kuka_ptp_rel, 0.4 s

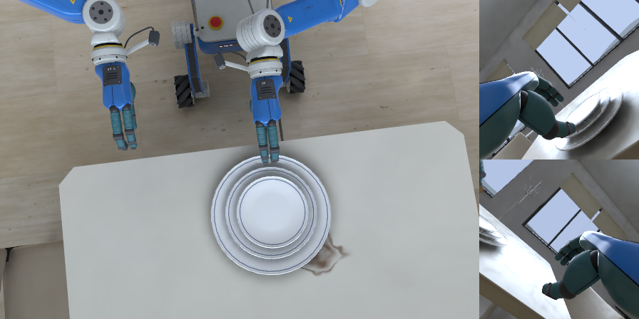R joints 16 79 -40 139 -22 -60 95, 537 -256 851, 72 0 -69, 69 0 72, 51, tips 15 14 124, 21 80 125, 4 80 125. L joints 26 14 -43 116 -37 -71 54, 597 1 841, 72 0 -69, -69 0 -72, 47, tips 15 -16 124, 21 -78 126, 4 -78 125. Torso joints 456. Base. Camera 723 -72 1768, -12 2 -99, 13 99 1

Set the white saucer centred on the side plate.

R: PTP_REL {A1 0.05, A2 -0.04, A3 -0.02, A4 -0.04, A5 0.04, A6 0.01, A7 -0.05}
R: GRIP(50.8)
L: PTP_REL {A1 -0.51, A2 -1.48, A3 -0.66, A4 8.44, A5 -0.01, A6 -7.04, A7 -5.83}
L: GRIP(49.4)
